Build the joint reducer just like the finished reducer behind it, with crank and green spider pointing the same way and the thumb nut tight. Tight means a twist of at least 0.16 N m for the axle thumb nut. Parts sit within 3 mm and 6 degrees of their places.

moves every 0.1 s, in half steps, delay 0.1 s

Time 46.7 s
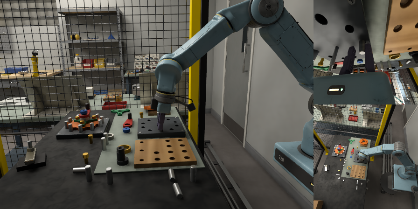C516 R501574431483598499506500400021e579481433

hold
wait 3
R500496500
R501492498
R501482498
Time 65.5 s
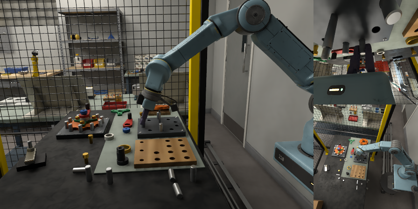C516 R485573442466594498506500400012e574486440

R500506500
hold
R499502502
hold
hold
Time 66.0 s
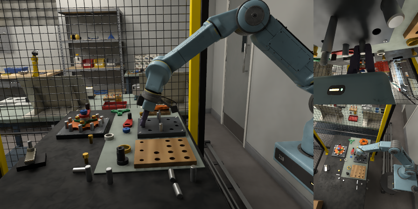C516 R485574442466594498506500400012e573486440

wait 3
R500502500500500500515
R500502500500500500508
hold
hold
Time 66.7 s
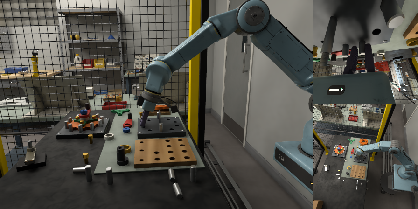C516 R485574442466594498506500400020e573486440

hold
hold
R498496499
R499490497
R499480496
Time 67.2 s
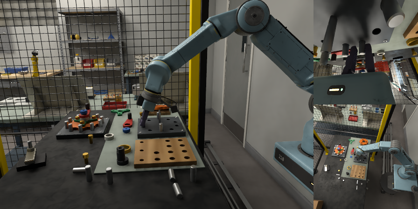C516 R485573442466594498506500400020e573486440

R499472496
R499462491
R495458484500500500504
R490468463500498500500
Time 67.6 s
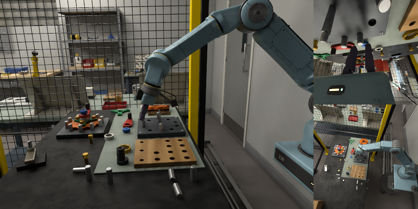C516 R484566439466594498506500400022e576484439

R486486442500496500500
R484496429500496500500
R485498427500496500500
R483496426500496500500
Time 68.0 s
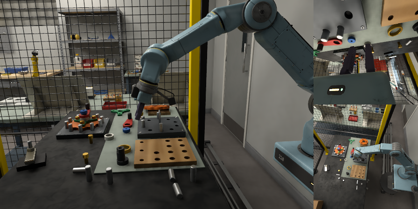C516 R481564425466594497509500400024e574485431

R484496425500496500500
R486496425500496500500
R487498428500496500500
R486502425500496500500
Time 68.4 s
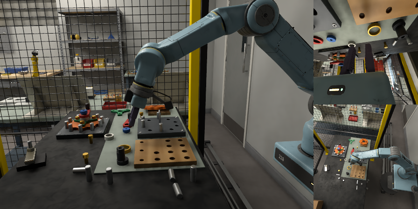C516 R478563409466594496512500401024e571488423

R486506423500496500504
R486508423499496502500
R488508424499496502500
R489510422500496500500
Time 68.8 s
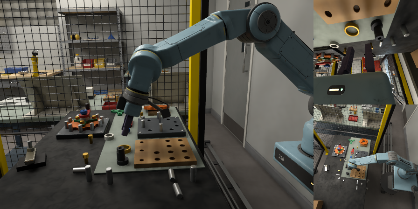C516 R475564393466594495515500401028e568493414

R487512421
R486512425500496500500
R486510430
R488510430500496500503
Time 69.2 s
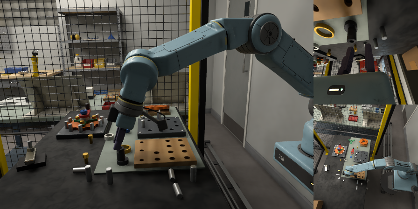C516 R472567377466594494518500402028e565501405

R491512429500496500503
R492520444500498500503
R494526462499498502496
R496530480
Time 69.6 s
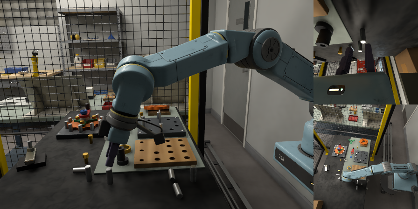C516 R470571364466594494520500402030e562510398

R498528493
R499522502
R499514502
R500506500
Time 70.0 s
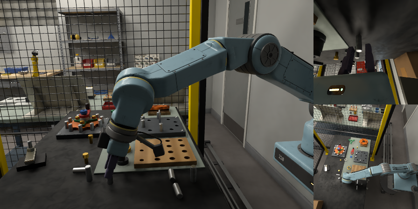C516 R470576364466594493520500402027e562511397

hold
hold
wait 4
R499500502500500500503
R499502504500500500495
